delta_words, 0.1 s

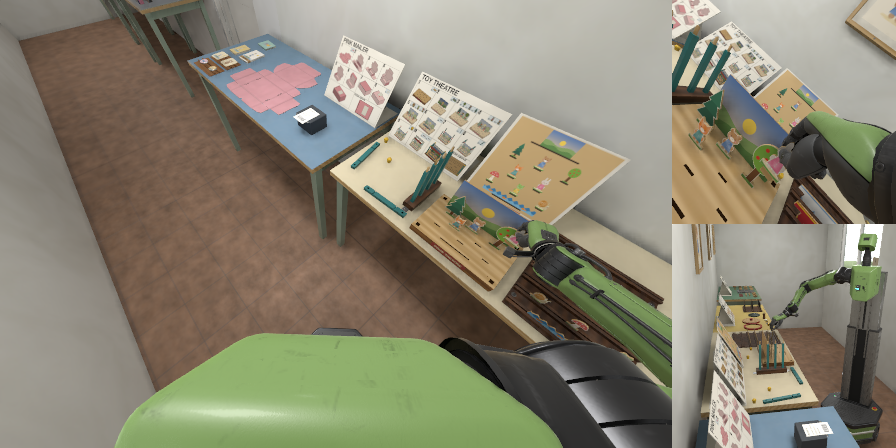R 545 599 298, 23 95 23, 46 -31 83, 0, tips 21 60 115, 21 72 127, 4 65 128, -9 33 67. Base. Camera 1580, 0 86 51, 100 0 0

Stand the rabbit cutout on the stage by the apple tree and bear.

R left 1 away 1 tipaway 0t500517487i500489498m501490496r500500500 B500500538
